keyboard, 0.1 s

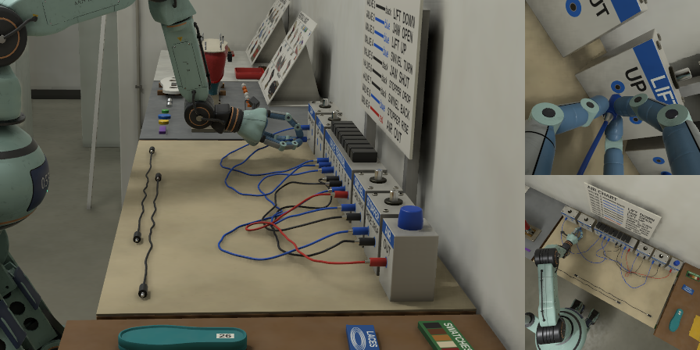R 95 506 2087, 94 30 14, 28 -49 -83, 8, tips 0 -13 145, 9 5 144, -10 7 145. Base. Camera 1344, 1 28 96, 100 -2 0

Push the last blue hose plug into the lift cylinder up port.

> d4 f1 w1 x8 thumb 0 -3 2 index 3 2 3 middle -3 1 3
